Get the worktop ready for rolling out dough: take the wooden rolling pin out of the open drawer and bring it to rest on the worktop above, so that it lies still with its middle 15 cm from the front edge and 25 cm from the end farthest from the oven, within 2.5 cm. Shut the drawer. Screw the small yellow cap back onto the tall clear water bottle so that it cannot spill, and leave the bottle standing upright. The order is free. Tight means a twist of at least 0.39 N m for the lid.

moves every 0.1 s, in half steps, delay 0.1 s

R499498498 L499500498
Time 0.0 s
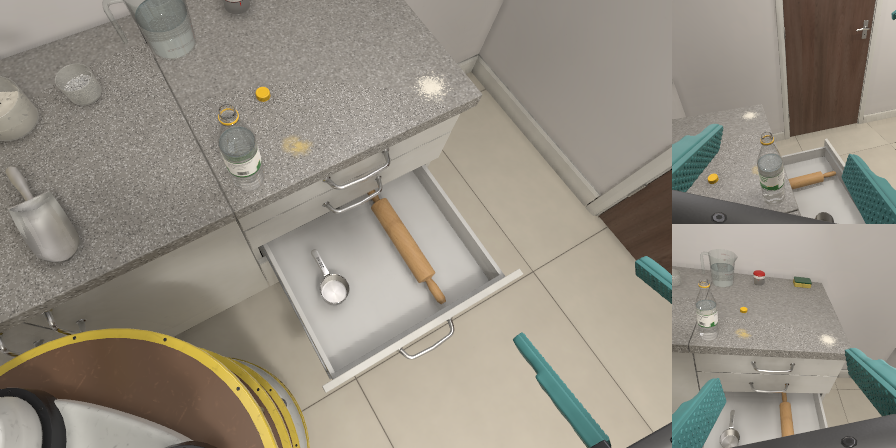C568 R555591269471548583580465549110e490535207 L407591322591534526517527405110e367531228

R490502503 L504506507498498501500
R479510511499498503500 L515518519495494503500
R467518524498496505500 L527536540492488506500
R458526533497494508500 L541552557489484508500
R448532538497492508500 L549560567487482509500
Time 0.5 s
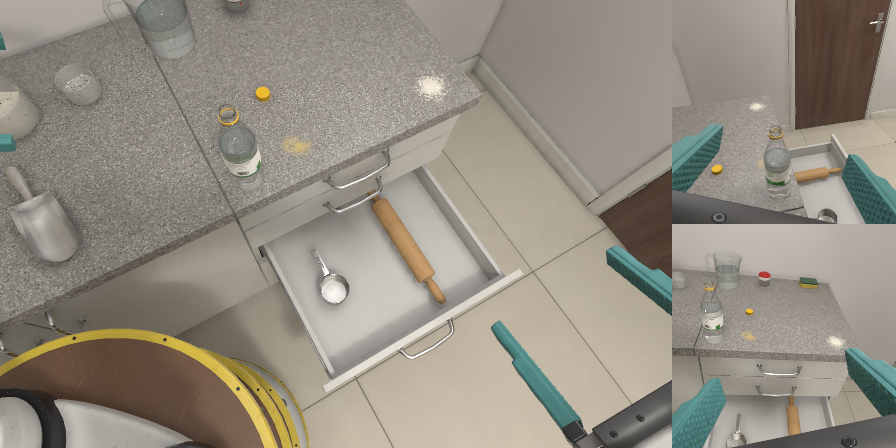C568 R550594273468548582580468551110e489535208 L412597329588538530522523405110e367531231

R443534541497492508500 L552564570488480511500
R439534543498492510500 L552564570488480511500
R437534544497492511500 L550564571486480512500
R438536546497492511500 L550564571486478512500
R438536546497492511500 L550562571488478511500
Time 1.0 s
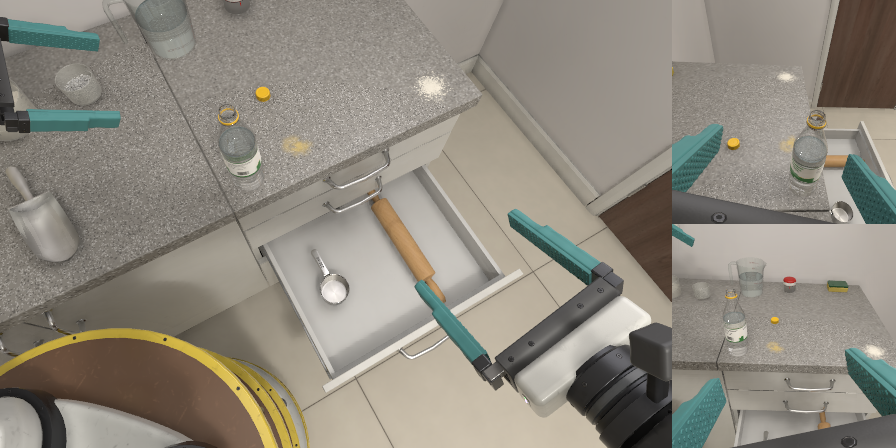C568 R534604286457546578579477557110e487534210 L427615349577551538537513408110e367532248

R440536545497492511500 L552564570488480511500
R440536545497492508500 L552564570486478512500
R440536545497492508500 L552562570486478512500
R439536543497492511500 L550562571488480511500
R439534543497492511500 L550564571488480511500
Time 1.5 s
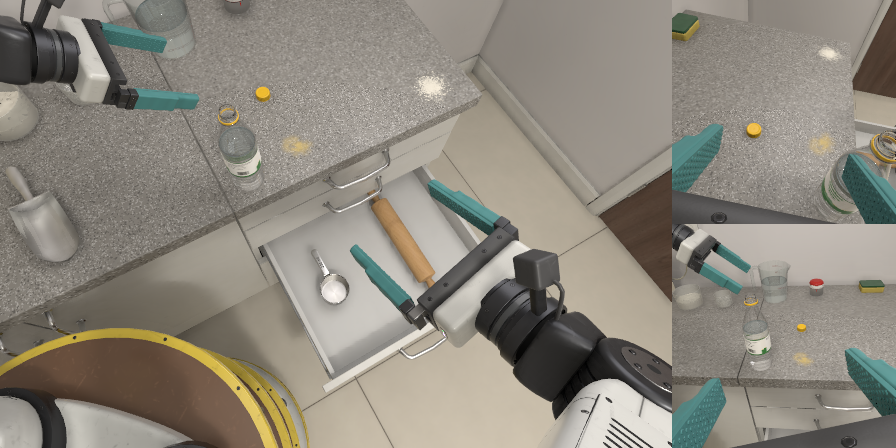C568 R517615299447544572576486564110e490535213 L442634369563564543553505415110e374538269

R440534545498494510500 L549564569488478511496
R440534545498492510500 L548568565488478511500
R441534542496492509500 L545576560488480511476
R443534541496494509500 L538582552488480511500
R448530538497494508500 L532586544487480509467
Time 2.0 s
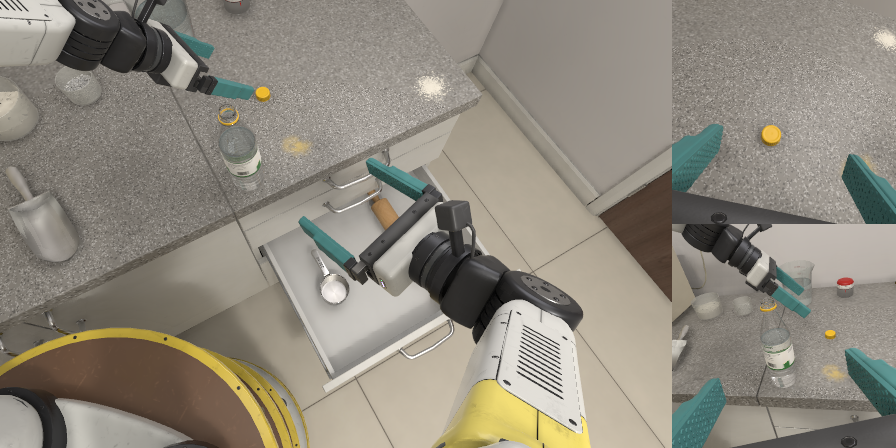C568 R501625313437540567572496570110e497538219 L455654387548576544567501426100e394549289

R457524529499494507500e532518522 L524574533490484507500
R468516521500496504500e526516516 L515554519495488507500
R480508510499498503500 L505530509497492504500
hold
hold
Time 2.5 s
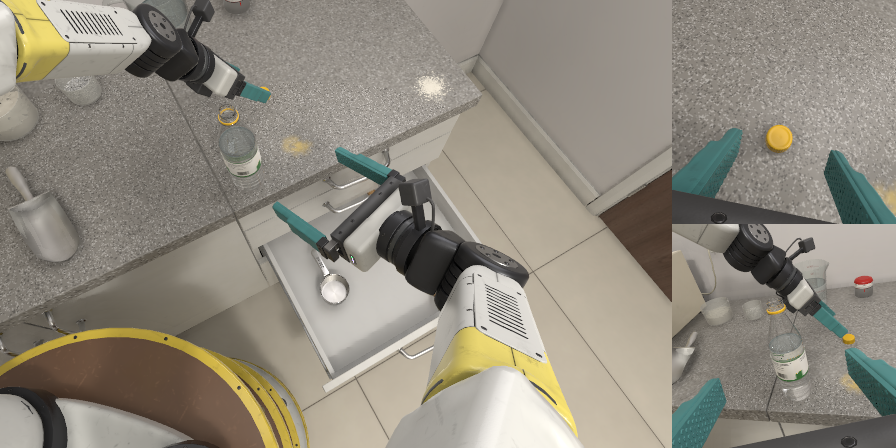C568 R492630319433537564569500573110e503542224 L460670393538582543575500434077e412560297

L499498498
hold
hold
hold
R496498497 L496496497
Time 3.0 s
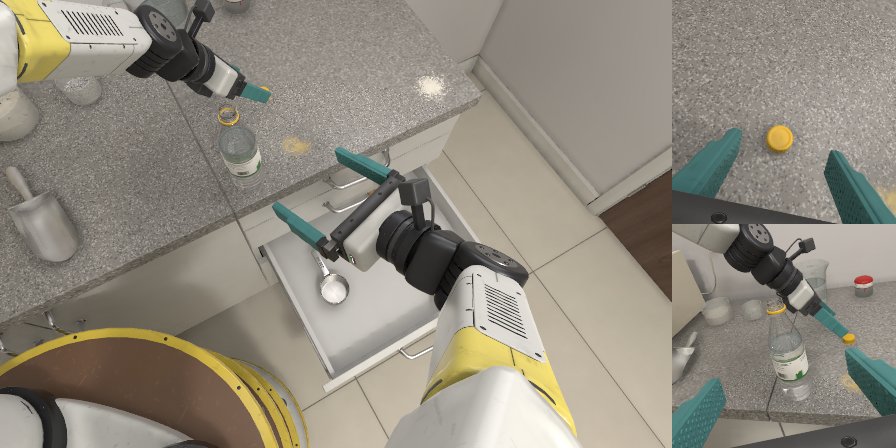C568 R493630319433537564569500572110e503542224 L461670394538582543575500434077e412561297

hold
hold
L497500499500500500493
L501512506
L506524512500500500481
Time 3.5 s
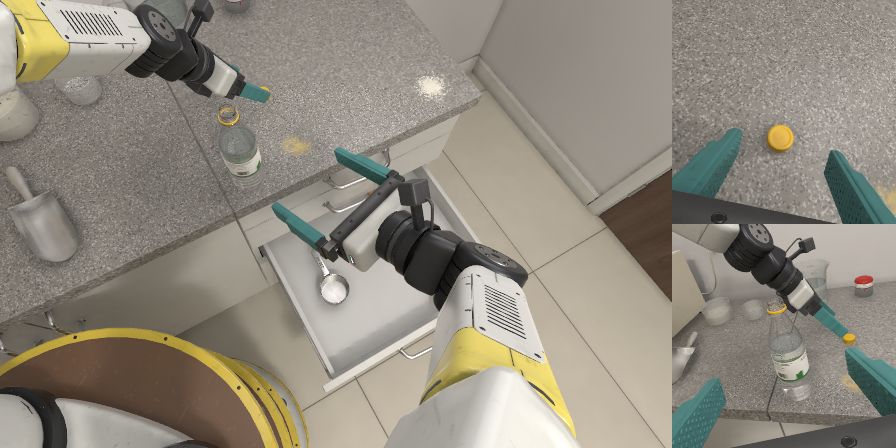C568 R492630319433537564569500572110e503542224 L460670394538582543575500434077e412560297

R497498499 L512534519
L514538522501500502482
L509536518
L509526513500500500496
L506520511
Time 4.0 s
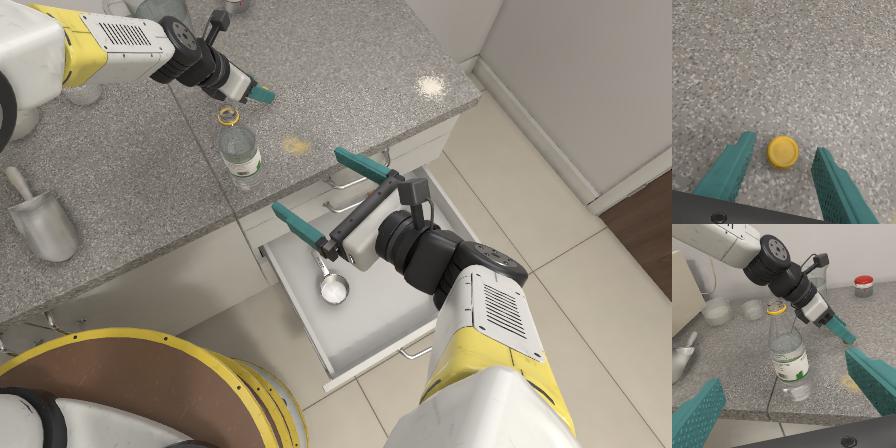C568 R492630319433537564569500572110e503542224 L464679399537582543575500434049e416569302

L506518508
hold
L500502500
hold
L497498499500500500460
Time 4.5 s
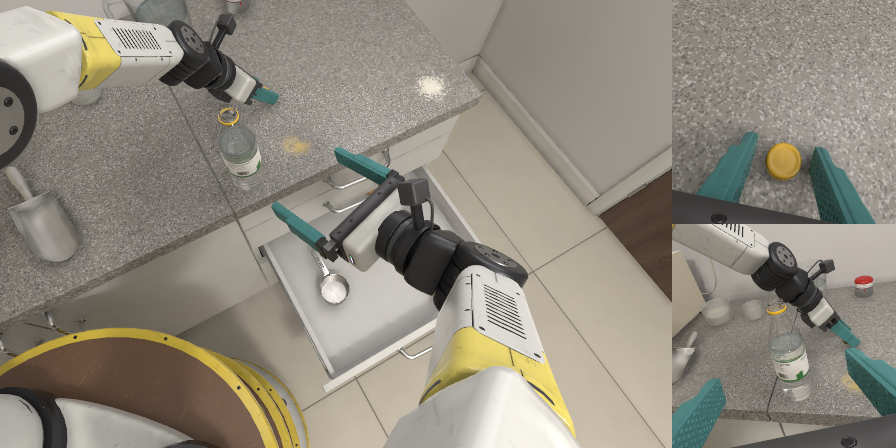C568 R492630319433537564569500572110e503542224 L465683401537582543575500434049e418572305

L499496498500500500460
L499498498500500500460
hold
L496498497502500499469
hold
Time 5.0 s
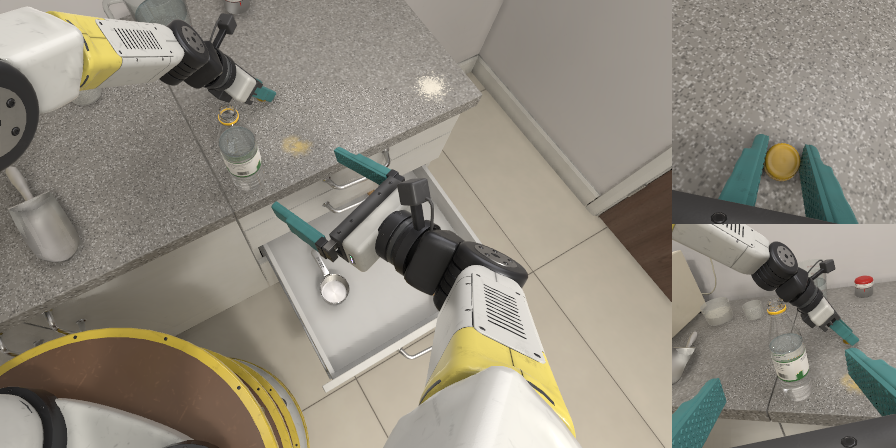C568 R492630319433537564569500572110e503542224 L465683401537582543575500434030e418572305

hold
hold
hold
hold
hold
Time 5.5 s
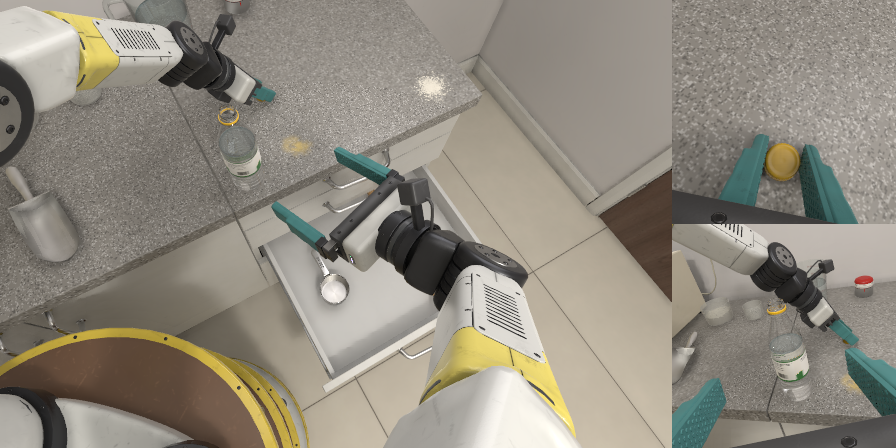C568 R492630319433537564569500572110e503542224 L465683401537582543575501434030e417572305

L498478496
L495454491
L491426482500502500500
L487408471
L484402456498504501500
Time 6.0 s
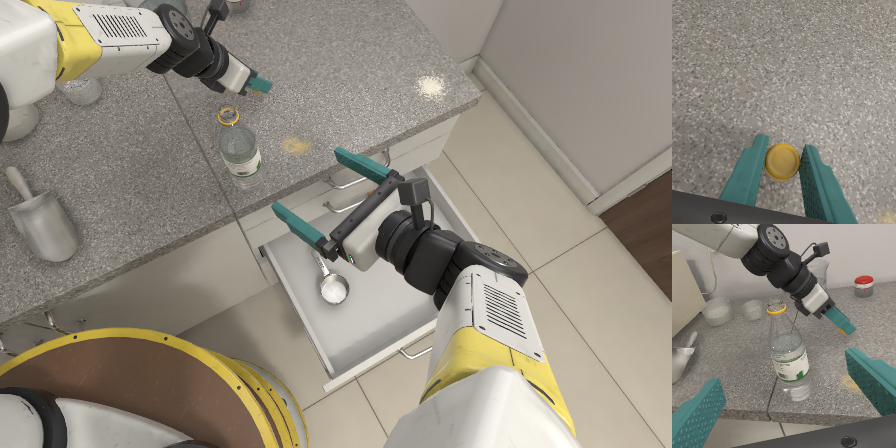C568 R492630319433537564569500573110e503542224 L464670398538582543575501433030e417566300

L484406447498506501500
L481408442498506501500
R496500500 L482408439498506501500
R488510506 L484408439499506498500
R479524516 L483410437500506500500
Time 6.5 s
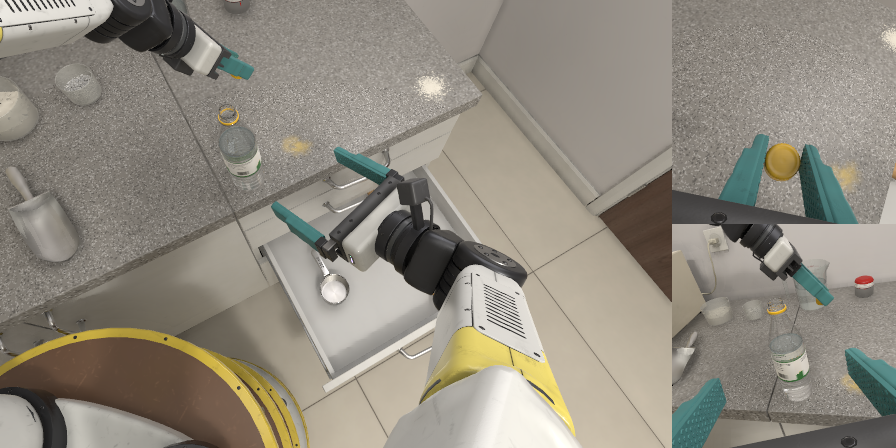C568 R492630320433537564569500573110e503542224 L460644383540582541571500430030e411548282

R466542529499500498500 L482416431498508501500
R455558539498502496500 L484426425498508501500
R448564543 L483448419498508501500
R449566545498500496500 L484470413498508501500
R451564544 L488490412498508501500
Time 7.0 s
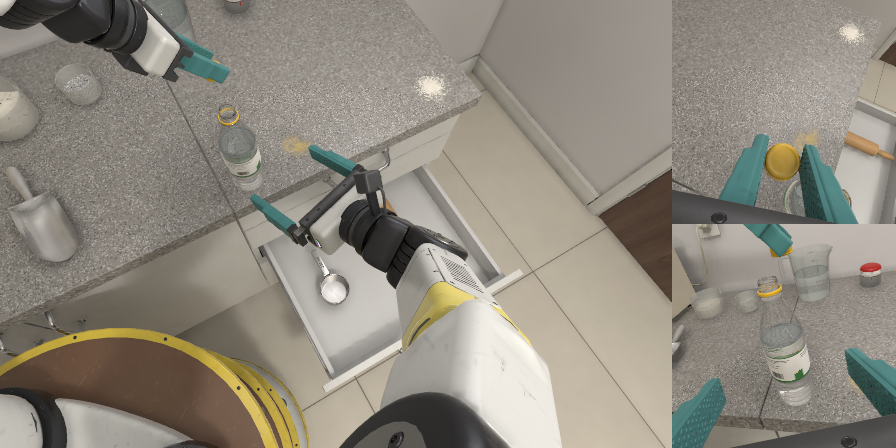C568 R481645330433539563569500573110e510548233 L456626363543582538566500425030e398536262

R453560540498502496500 L490502415498506501500
R464546530 L491506430500506500500
R476528519 L494506449
R489514508 L496502471
L497500490498502501500
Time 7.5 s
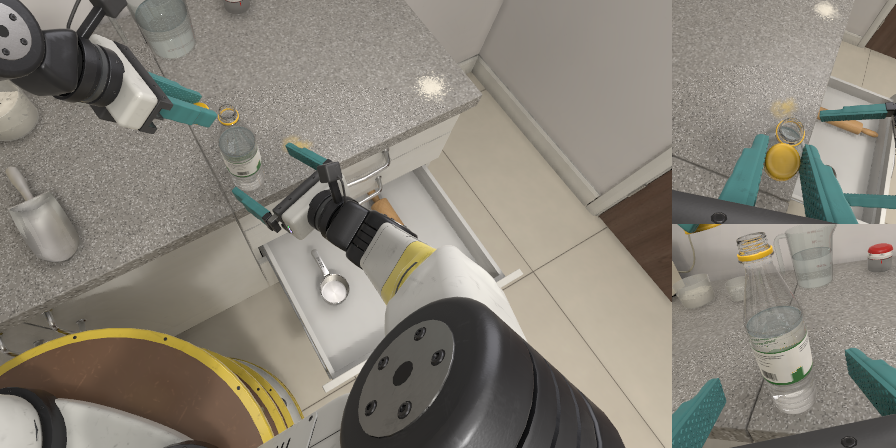C568 R472658339434540563569500572110e517557245 L454626345545582536562500422030e386532251

hold
hold
R487504509
R474512523
R459524537
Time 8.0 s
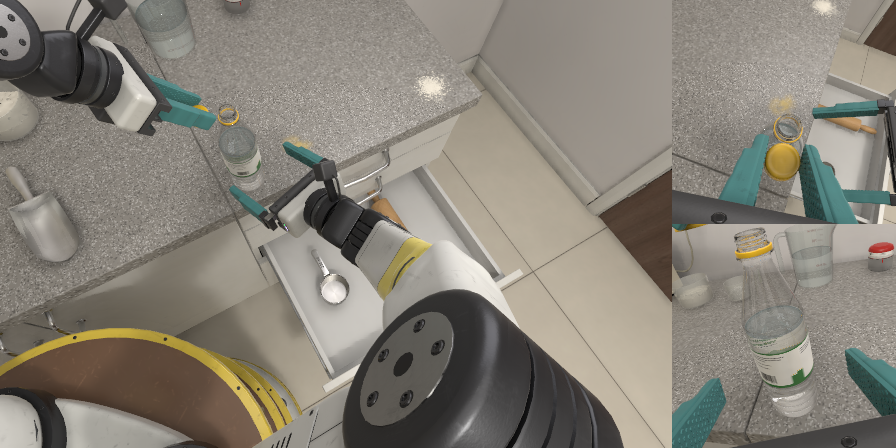C568 R471658340434541563569500572110e517558246 L454626344545582535562500421030e385532251

R449528545500500500494
R450526542
R458522533500500500487
R468518526
R477512521
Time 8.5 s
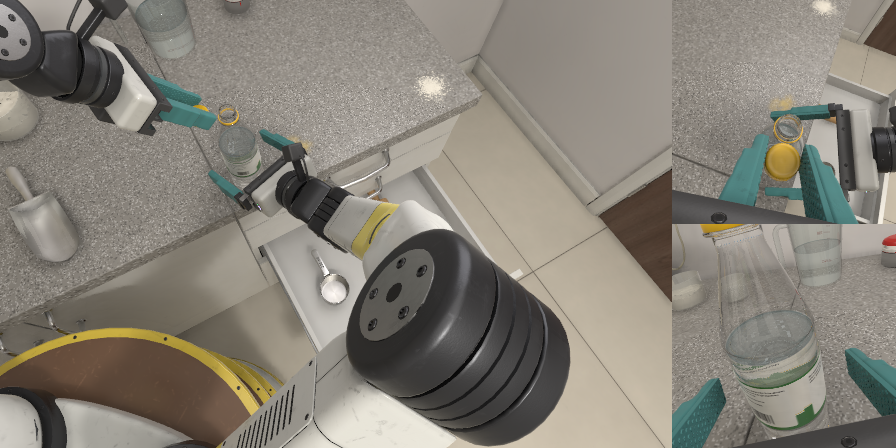C568 R458666351433540563569500573109e518567258 L454626344545582535562500421030e385532251

R485506510
hold
hold
R499498498499500498460
R499498498499500498460
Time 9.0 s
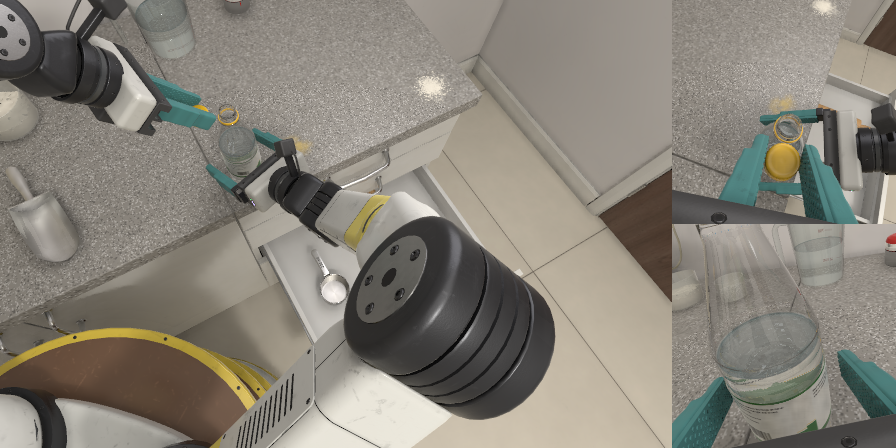C568 R456668354434541563569500573087e518569261 L454626344545582535562500421030e385532251

R499498498500500500460
R499498498500500500490
R499498498500500500490
R499498498500500500490
hold
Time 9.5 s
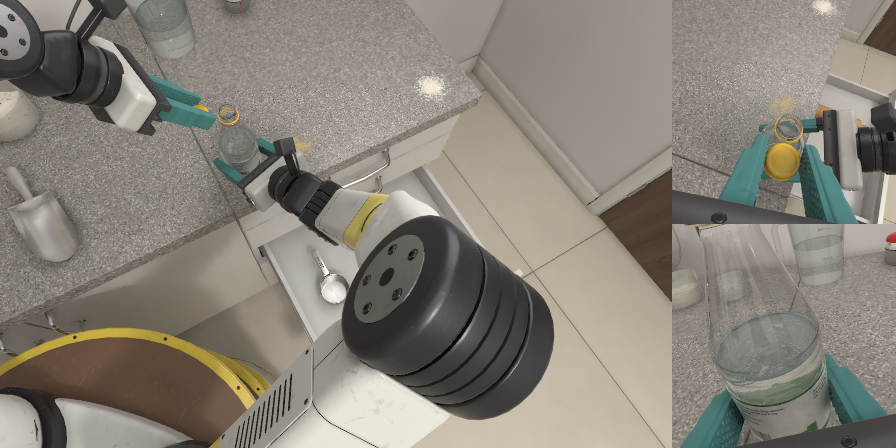C568 R456668354434541563569500573063e517569261 L454626344545582535562500421030e385532251

hold
hold
hold
hold
hold
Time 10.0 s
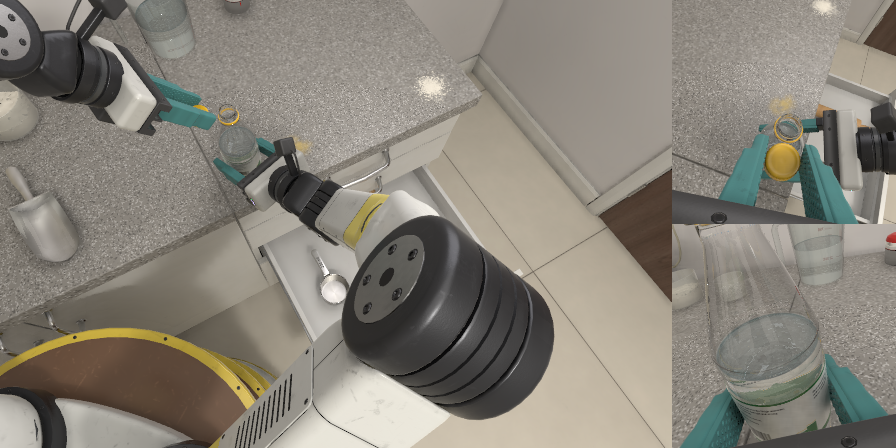C568 R456668354434541563569500573063e517569261 L454626344545582535562500421030e385532251

hold
hold
L499498498
L503498501
L506498503
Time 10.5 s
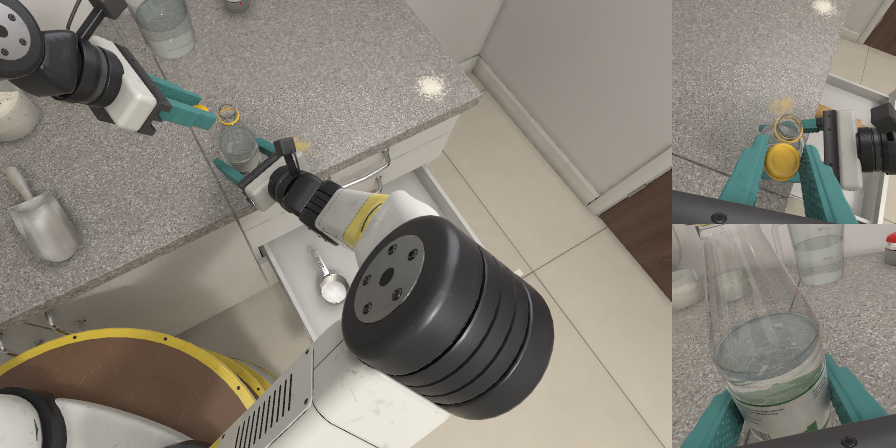C568 R456668354434541563569500573063e517569261 L454626344545582535562500421030e385532251

L509498504502500499500
L509498504
L506498503
L506498503
L506498503
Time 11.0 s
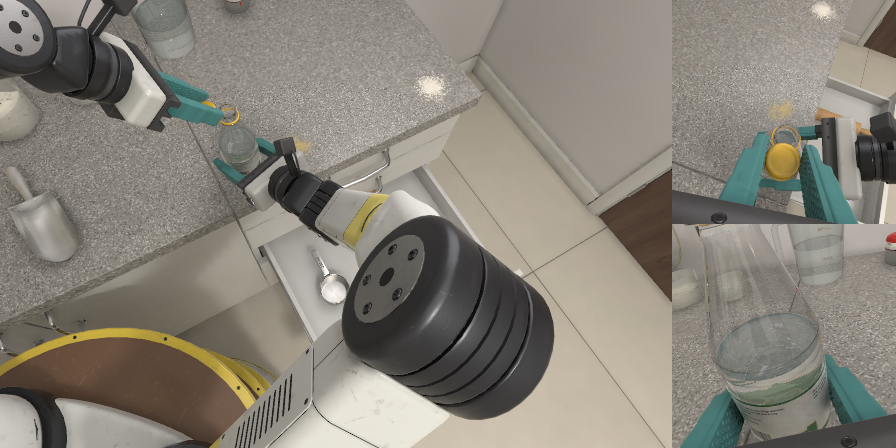C568 R456668354434541563569500573063e517569261 L456626346545582535562500421030e388532252

L506498503
L508498503
L508498503
L508498503
L506498503
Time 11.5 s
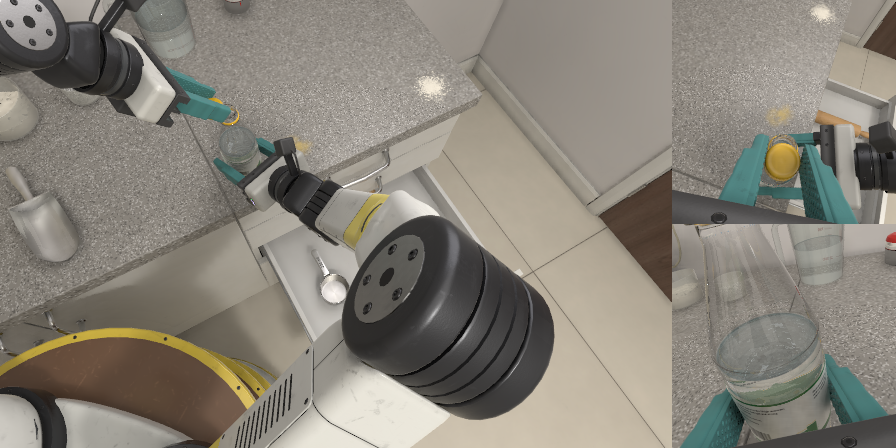C568 R456668354434541563569500573063e517569261 L459626348545582535562500421030e390532253

L506498503
L506498503
L509498504
L509498504
L505502502502498499500
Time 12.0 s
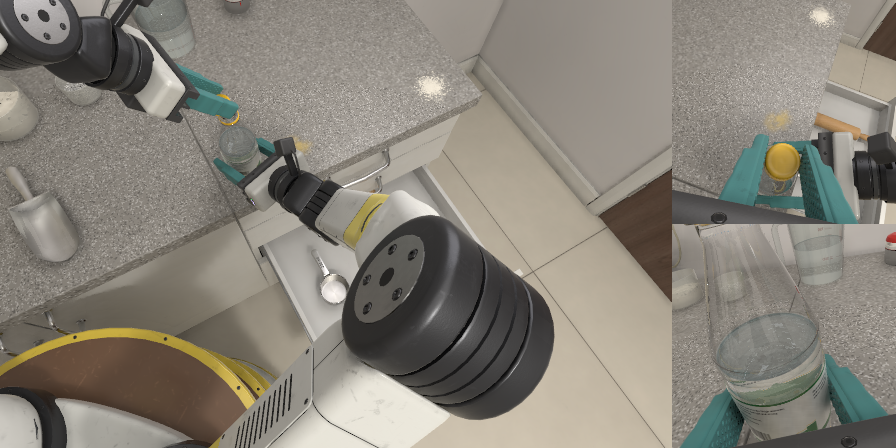C568 R456668354434541563569500573063e517569261 L461626349545582535562500421030e393533254

L503504501
L500506500
L497508499
L497510499
L499508498
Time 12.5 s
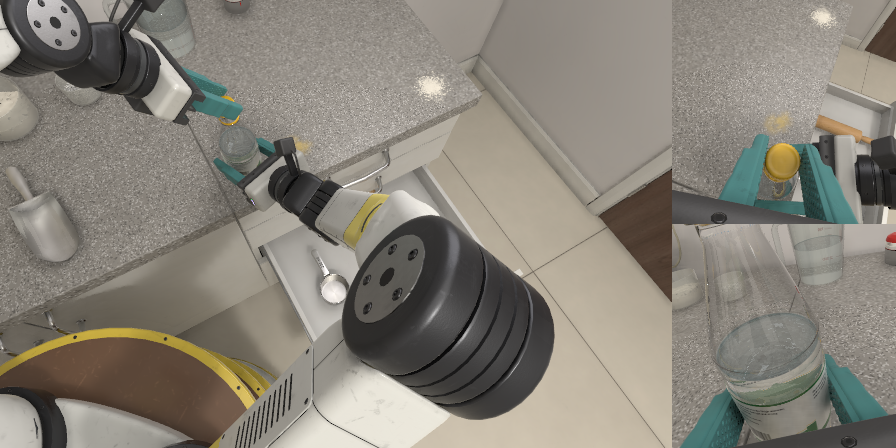C568 R456668354434541563569500573063e517569261 L462629350545582536562500422030e394533255

L499508498
L498508496
L498508496
L498510496
L499510498
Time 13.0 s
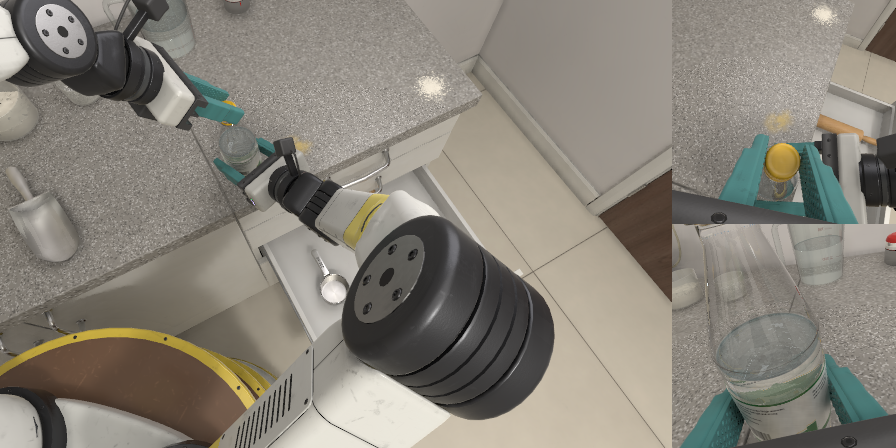C568 R456668354434541563569500573063e517569261 L462631350545581536562500422030e395534256

L498498496
hold
hold
hold
hold
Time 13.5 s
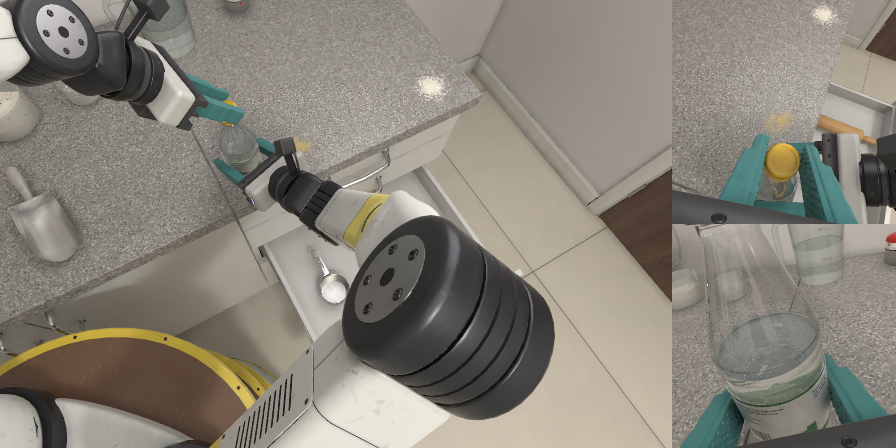C568 R456668354434541563569500573063e517569261 L462631350545581536562500422030e395534256

hold
L496498497500500500525
hold
hold
hold
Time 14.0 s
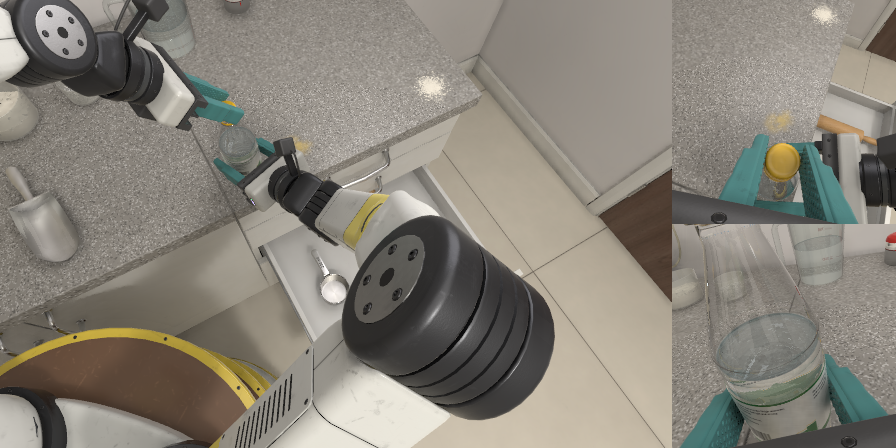C568 R456668354434541563569500573063e517568261 L462631350545581537562500422030e395534256

hold
L499498498
hold
hold
L499498498498502501500
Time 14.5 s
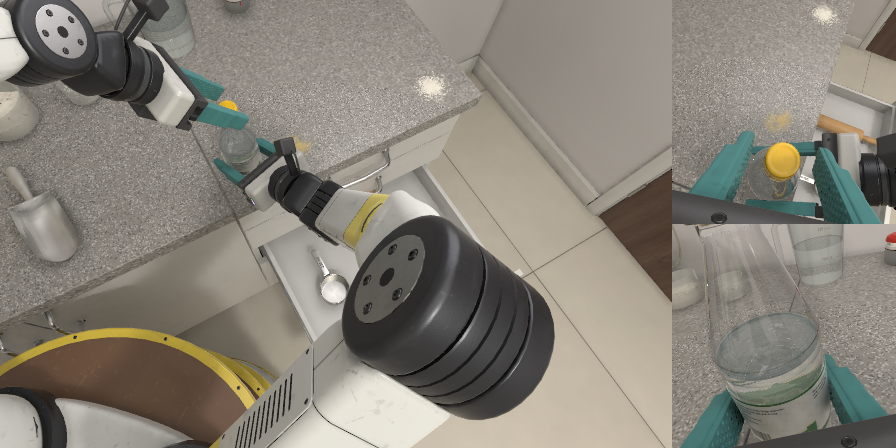C568 R456668354434541563569500573063e517569261 L462631350545581536562500422055e395534256

L499500498494504505500
L496502497493504513500
L498502496490508519500
L498500496485510523500
L495500496483510524500
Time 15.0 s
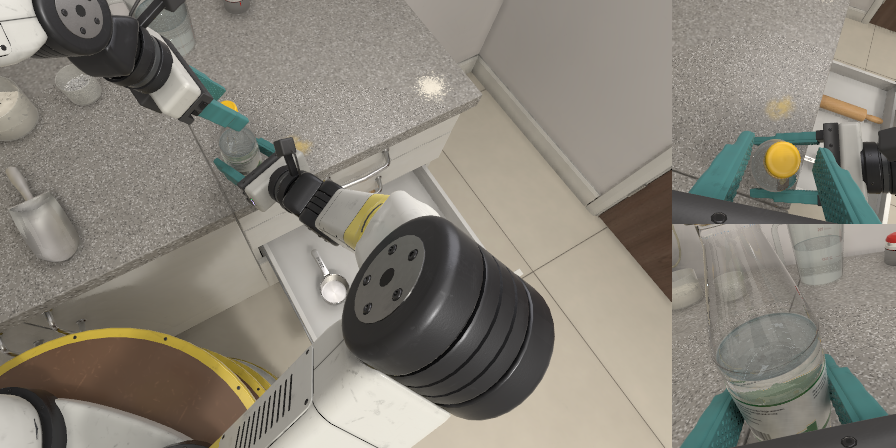C568 R456668354434541563569500573063e517569261 L462632350537589528558501419055e400535258

L495500496483510524500
L495502496483510527500
L495502496483510527500
L495500496483510524500
L494500497485508523503
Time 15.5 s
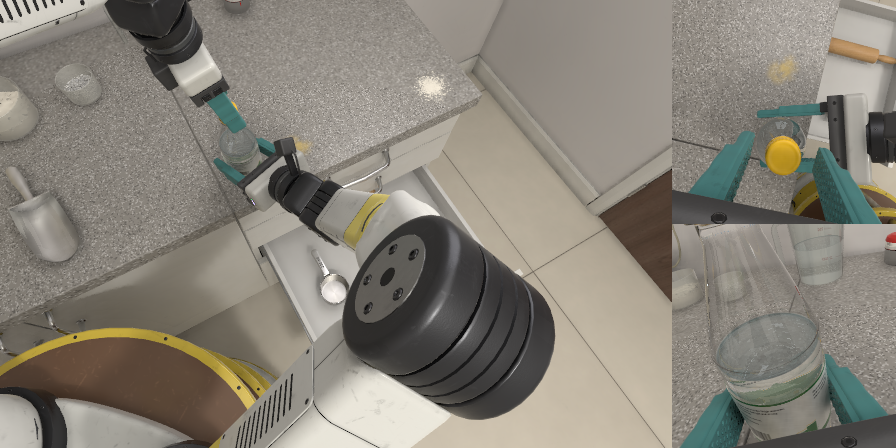C568 R456668354434541563569500573063e517568261 L462632349518598511551501414055e414540264

L495500496490508519500
L495500496491506514494
L496500497492504511500
L496502497495502507500
hold
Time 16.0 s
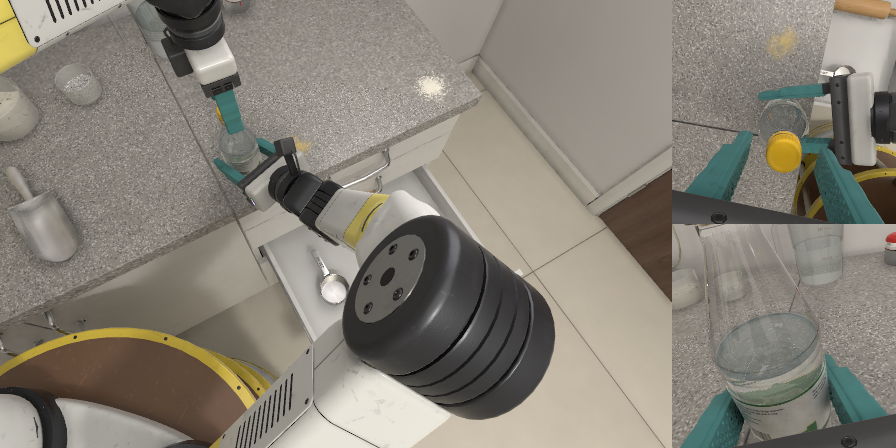C568 R456668354434541563569500573063e517568261 L461632349500600500545500410058e423547270

L497498499
L497498499500502500460
L499498498500502500460
L499498498500500500490
L498498496500500500490
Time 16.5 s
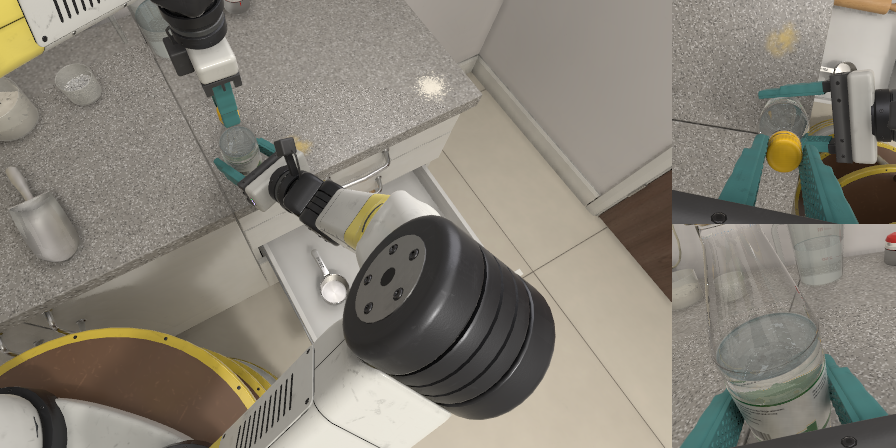C568 R456668354434541563569500573063e517569261 L461632349500600499544500410030e424547270

L496498497500500500490
hold
hold
hold
hold
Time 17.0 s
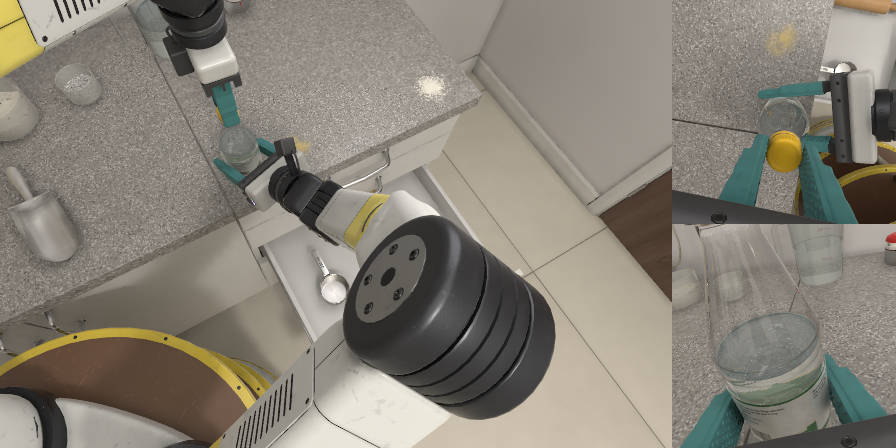C568 R456668354434541563569500573063e517569261 L461632349500600499544500410030e424547270

L499500498500514500500
L499500498500532500500
L497500499499556498500
L497500499499576498500
L496502497499590498500
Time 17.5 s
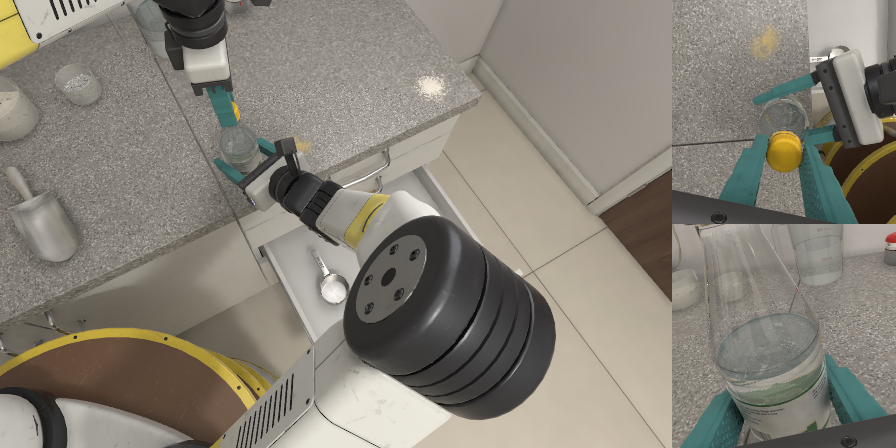C568 R456668354434541563569500573063e517569261 L461632349500600499520499402030e422547272

L496502497501600497500
L497502499499604498500
L499502498500602500500
L499502498499602498500
L499502498499604498500
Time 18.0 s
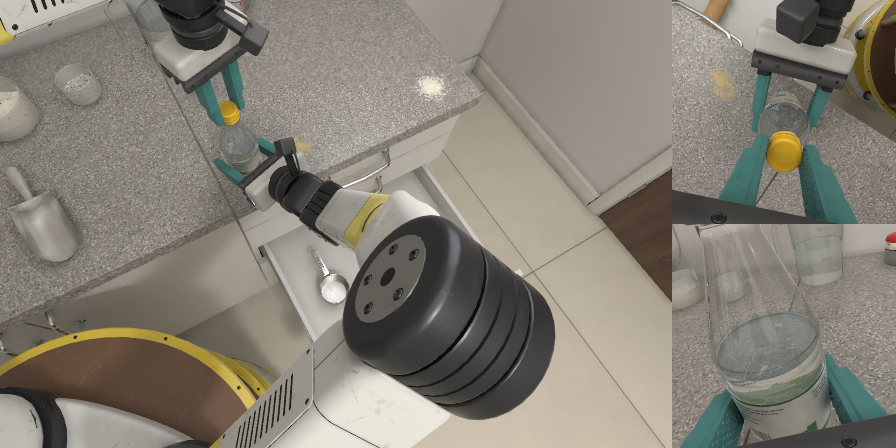C568 R456668354434541563569500572063e517569261 L461633349499600500426499433030e416546275

L499502498499604498500
L498502496499604498500
L498502496499602498500
L498502496499602498500
L499502498499604498500
